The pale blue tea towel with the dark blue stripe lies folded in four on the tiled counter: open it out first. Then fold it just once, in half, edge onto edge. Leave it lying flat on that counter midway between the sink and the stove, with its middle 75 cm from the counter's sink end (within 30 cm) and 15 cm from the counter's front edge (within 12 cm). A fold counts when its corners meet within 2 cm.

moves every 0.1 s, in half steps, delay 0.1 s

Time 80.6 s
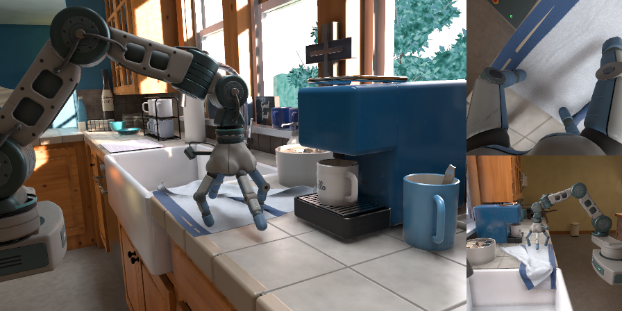C510 R497567451500600500590500543095t500443657i623500638m500557658r376500638e434475428

R514444520500520500500t500512501m500488500
R528442540500538500500t500512500m500488500
R540454550500552500500t500513500m500487500
R544466552500560500500t500513500m500487500
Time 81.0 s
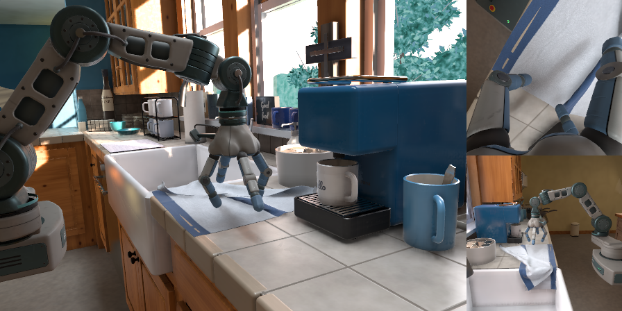C510 R500557455500600500595500530069t500457658i623500638m500544658r376500638e435474430

R550474552500564500500t500512500m500487500
R556480554502564500500t500503499m500496499
R564488554504562498500t500505498i498500502m500492497r503500503
R572496552504560496500t500502499i501500500m500498499r501500500
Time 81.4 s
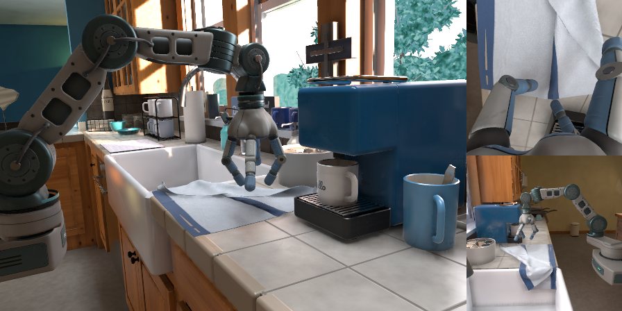C510 R511550467500600500599500484041t500471658i623500638m500531658r376500638e445478438

R576506546506554494500t500505499i498500502m500494498r502500502
R578514542506546492500i494500505r504500503e554544536
R578518536508542492500m500496499r505500505
R576520534508540492500t500499501i503500498m500501502r497500497
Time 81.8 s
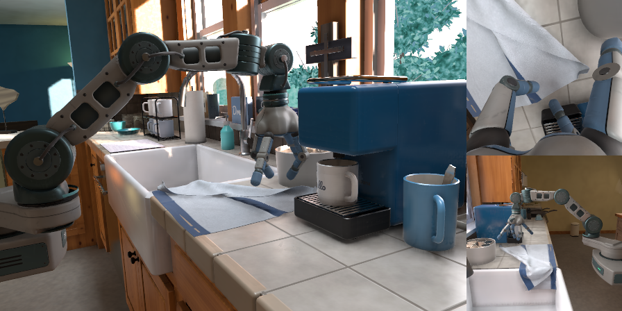C510 R527551477504600503584498446031t500475656i621500640m500525655r379500641e457485448

R562516528506532494500t500499501i504500497m500501501r497500497
R544510520504522494500t500498501i505500496m500502502r496500496
R524504510t500501500i500500499m500498500r500500499
Rt500499501i501500499m500502501r498500499
